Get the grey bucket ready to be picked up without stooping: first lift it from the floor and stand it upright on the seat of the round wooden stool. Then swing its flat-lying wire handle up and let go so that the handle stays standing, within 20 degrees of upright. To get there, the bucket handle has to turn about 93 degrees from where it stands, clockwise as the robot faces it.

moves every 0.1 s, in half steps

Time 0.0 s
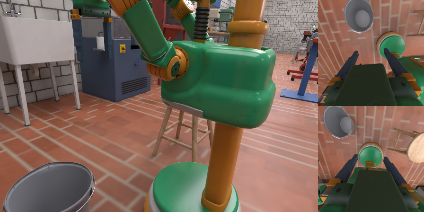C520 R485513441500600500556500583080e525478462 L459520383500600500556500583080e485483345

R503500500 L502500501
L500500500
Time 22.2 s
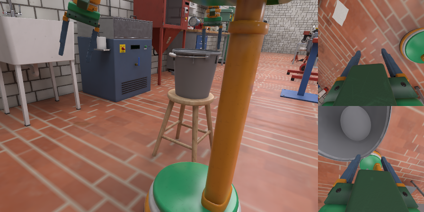C520 R568518503506600498592494461064e602432485 L439522397468595506589528535064e464452345

R446508475505478474500
R446508481504478475500
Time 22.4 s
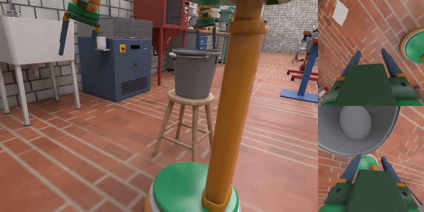C520 R561519499519598502594482471064e595436494 L439522397468595505589528535064e464452345

R447508493504476475500
R447506506505476474500
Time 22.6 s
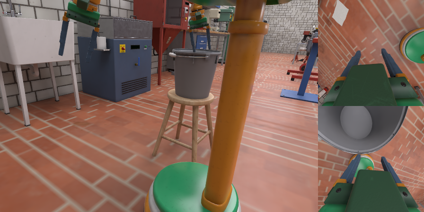C520 R555520499529596506594473479064e584442501 L439522397468595505589528535064e464452345

R447506519505478474500
R445506528505478474500e396534525
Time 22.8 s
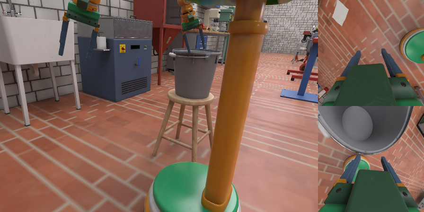C520 R549521501539592511592463486064e573447506 L439522397468595505589528535064e464452345

R446506536505476474500
R445506541505476474500
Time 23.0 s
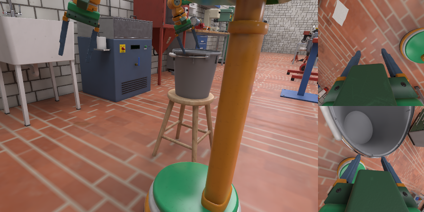C520 R543521505547587516588453493064e561450508 L439522397468595505589528535064e464452345

R444506542505476474500
R442506541506476477500e404514483
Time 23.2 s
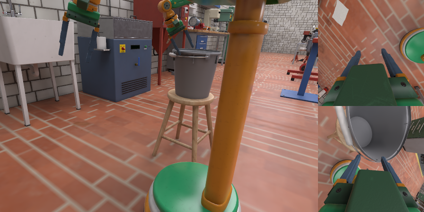C520 R537522509555581522583444499064e550453507 L439522397468595505589528535064e464452345

R441506543506474477500
R441506545507474475500
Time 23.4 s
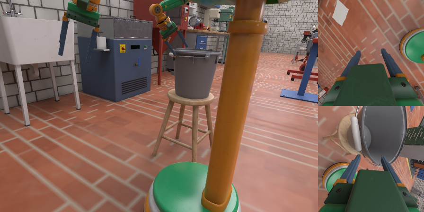C520 R531523514561575528577436505064e540455504 L439522397468595505589528535064e464452345

R450510544507474475500
R466514540506476477500
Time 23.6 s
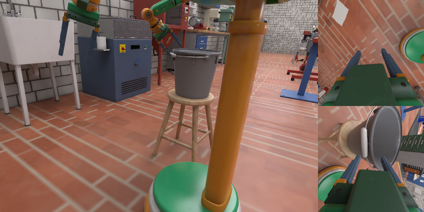C520 R525523518566567535568428510064e530457498 L439522397469595505589528535064e464452345

R495518529504480482500
R518518519503486490500
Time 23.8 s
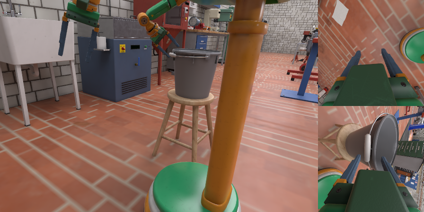C520 R524525522568561540561422514064e526460494 L438522397469595506589528535064e464452345

R520512510502492497500
hold
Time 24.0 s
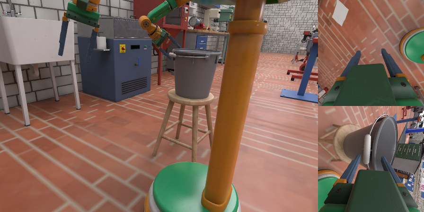C520 R525526523568559543560421515064e527461494 L439522397469595506589528535064e464452345

R502502501500498500500
hold
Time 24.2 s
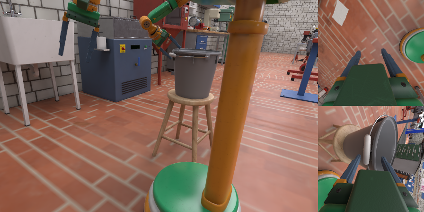C520 R526527523568559543560421515064e527461494 L439522397469595506589528535064e464452345

hold
hold
hold
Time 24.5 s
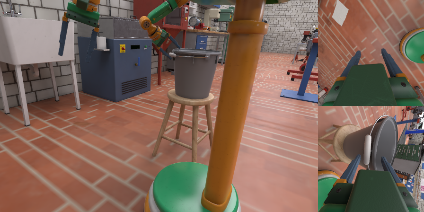C520 R526527523568559544559421515064e527461494 L439522397469595506589528535064e464452345

R504500501
hold
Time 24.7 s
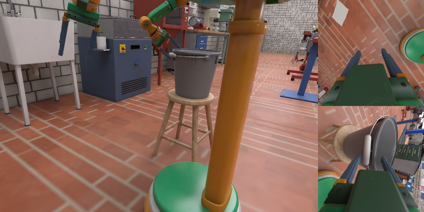C520 R526527523568559544559421515064e527461494 L439522397469595506589528535064e464452345

hold
hold
R517504501
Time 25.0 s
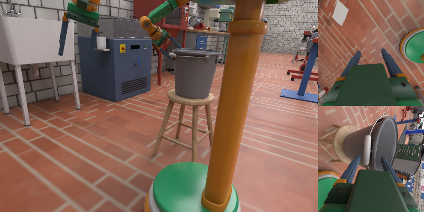C520 R526527523568559544559421515064e527461494 L439522397469595506589528535064e464452345

R529506502
R523498503
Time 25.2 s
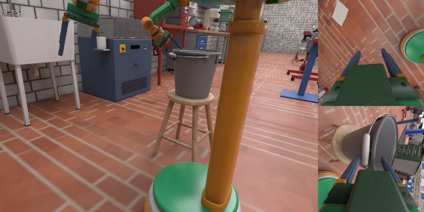C520 R529528523568559544559421515064e529461496 L439522397469595506589528535064e464452345

R512486501
R506472499
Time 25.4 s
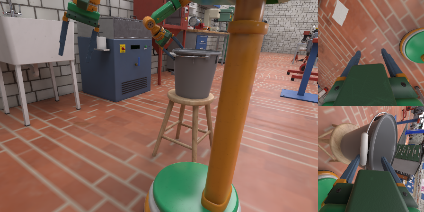C520 R530526524567560544560421516064e531460498 L439522397469595506589528535064e464452345

R504458498e502468517
R506452499
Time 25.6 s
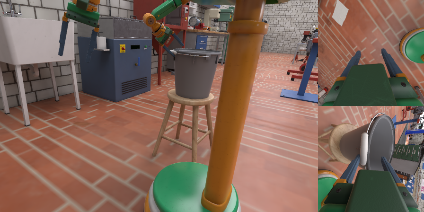C520 R530523523567560544560421516064e532456500 L439522397469595506589528535064e464452345

R510448500501502498503e505456517
R513444503e506448515
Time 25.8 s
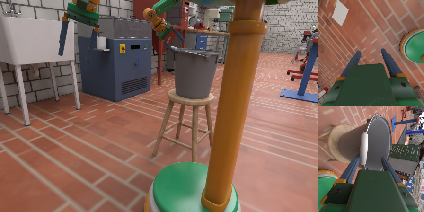C520 R531516523567560544560421516067e533452502 L439522397469595506589528535064e464452345

R518440504501502498469
R520444503
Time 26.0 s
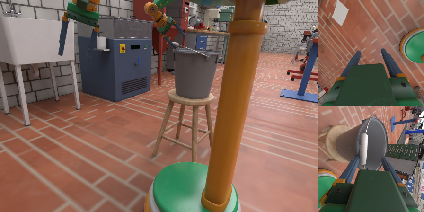C520 R532512524567560544560421515066e535446504 L439522397469595506589528535064e464452345

R526452505500500497464e523464513
R539458508
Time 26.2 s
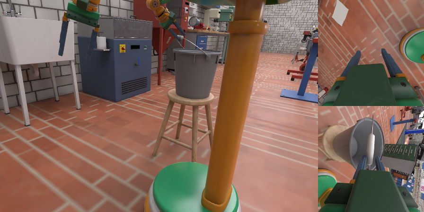C520 R535505524567560544560421516021e538442505 L439522397469595506589528535064e464452345

R553460511
R566462516501502498500
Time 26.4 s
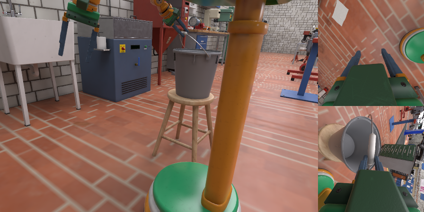C520 R540500526567560544560421516021e543439507 L439522397469595506589527535064e464452345

R574464520
R574472520
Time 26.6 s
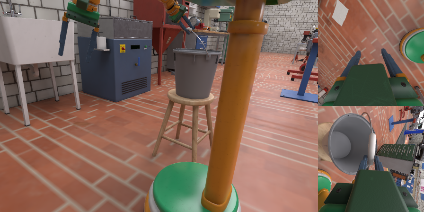C520 R547496528567560544560422516021e552437509 L439522397469595506589528535064e464452345

R572480519
R566488516e562494496
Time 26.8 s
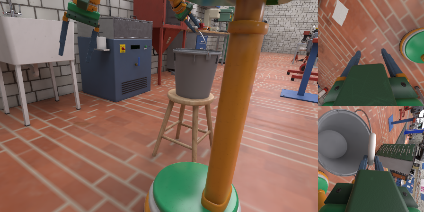C520 R555494530567560544560422516021e561436509 L439522397469595506589528535064e464452345

R556494513
R541496509
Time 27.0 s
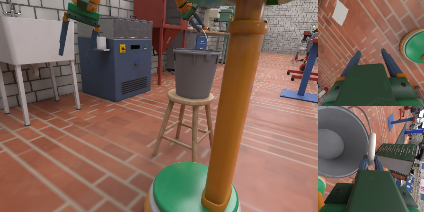C520 R561494531567560543560421516021e567436508 L439522397469595506589528535064e464452345

R526496505e524498496
R514498501
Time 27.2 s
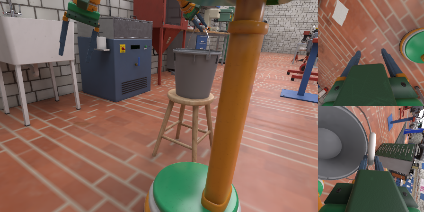C520 R564494532568560543560421516021e570436507 L439522397469595505589528535064e464452345

hold
hold
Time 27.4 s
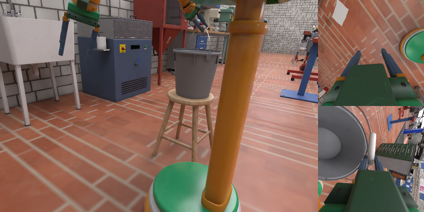C520 R565494532568559544559421515021e570436507 L439522397469595505589528535064e464452345

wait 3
R501498498
hold
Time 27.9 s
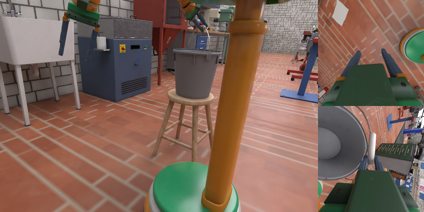C520 R565493532568559544559421515021e570436507 L439522397469595505589528535064e464452345

hold
hold
R500500497500500500521
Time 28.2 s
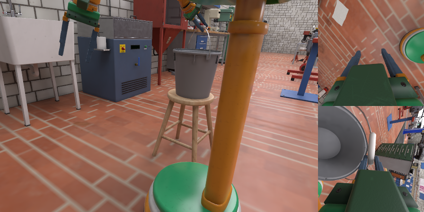C520 R565493532568559544559421515022e570436507 L439522397469595505589528535064e464452345

hold
hold
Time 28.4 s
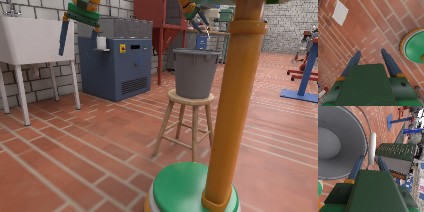C520 R565493532568559544559421515042e570436507 L439522397469595505589528535064e464452345

hold
R494494498499500502522
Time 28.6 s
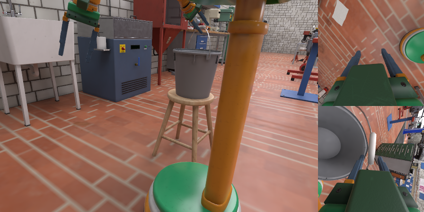C520 R564493532568559543559421515052e570436507 L439522397469595505589528535064e464452345

R481484495e480482502
R466474491
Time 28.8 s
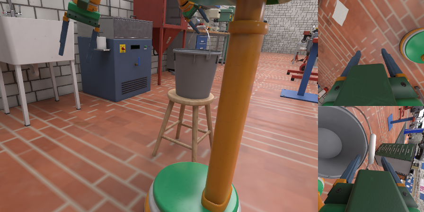C520 R562491531567560543560421516064e568434507 L439522397468595505589528535064e464452345

R450466486e443464504
R436464480
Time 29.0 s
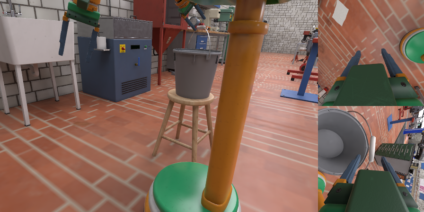C520 R555487530568559543559421515064e563431508 L439522397468595505589528535064e464452345

R425464476
R426470477
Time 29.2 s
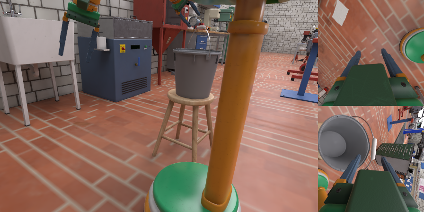C520 R547483527568559543559421515064e554427508 L439522397469595505589528535064e464452345

R435474482
R456482488
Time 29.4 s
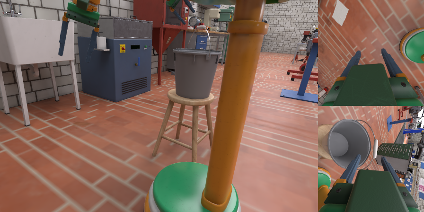C520 R540481526568559543559421515064e547425506 L439522397469595505589528535064e464452345

hold
R498500499
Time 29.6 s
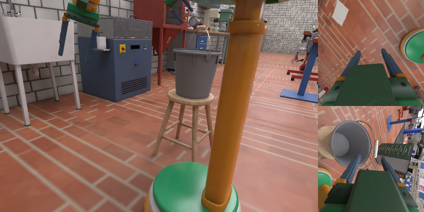C520 R539480525568559543559421515064e545424505 L439522397469595506589528535064e464452345

hold
hold
